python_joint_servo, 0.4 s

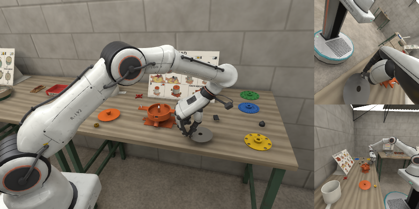R joints 52 52 64 -21 119 159, 461 -411 51, 10 3 -99, -24 97 0, 0, tips 21 55 176, 24 75 178, 9 64 89, -14 61 79, -31 60 72. Torso joints 524. Base. Camera -239 -410 627, 84 15 -52, 13 -99 -7
arm.servo_j([0.902, 0.911, 1.117, -0.367, 2.072, 2.774])
arm.gripper.move(0.000)
arm.move_thumb(0.021, 0.055, 0.176)
arm.move_index(0.024, 0.075, 0.178)
arm.move_middle(0.009, 0.064, 0.089)
arm.move_ring(-0.014, 0.061, 0.079)
arm.move_little(-0.031, 0.060, 0.072)
torso.move(0.524)
base.move(0.000, 0.000, 0.000)

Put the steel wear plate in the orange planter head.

arm.servo_j([0.879, 0.940, 1.047, -0.410, 2.133, 2.737])
arm.move_thumb(0.026, 0.090, 0.161)
arm.move_index(0.030, 0.040, 0.160)
arm.move_ring(-0.014, 0.062, 0.079)
